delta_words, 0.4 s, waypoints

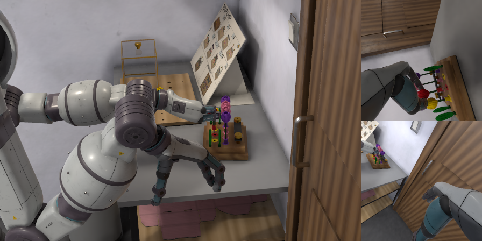R -15 810 1117, 0 100 0, 91 0 42, 119, tips 21 -13 152, 30 130 154, 6 130 155. L 69 939 1718, 67 38 64, -72 9 69, 12, tips 21 -35 153, 24 -79 155, 9 -55 79. Base. Camera 1068, -2 49 87, 100 3 0

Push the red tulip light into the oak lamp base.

R right 0 L right 1 down 8 near 1 tipaway 0 close 12t502491498i501508498m500500500 B500500500
